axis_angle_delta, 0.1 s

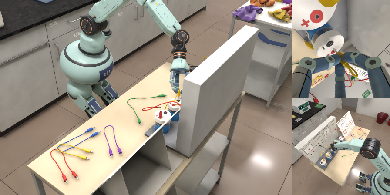R 608 -227 152, 33 -65 -68, 42 -54 73, 7, tips 0 -10 144, 12 4 146, -11 3 145. Base. Camera 1003 -1303 984, -37 70 -61, 88 48 2

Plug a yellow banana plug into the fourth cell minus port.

position: 0.1 -0.1 -0.2; rotation: -0.18 -0.57 0.80 0.2; gripper: 0.0; thumb: 0.0 -0.2 0.1; index: -0.5 0.0 -0.1; middle: 0.4 0.1 -0.1
base: 0.0 0.0 0.0
